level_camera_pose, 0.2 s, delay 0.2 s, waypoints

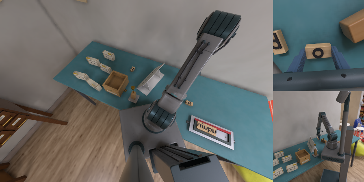R 415 701 497, 0 100 0, -67 0 -75, 55. Base. Head -12 63. Camera 747, 0 89 45, 100 0 0
R604675374500600500433500425055 B500500500 E500500

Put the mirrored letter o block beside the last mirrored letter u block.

R604668375500600500433500425045 E500499
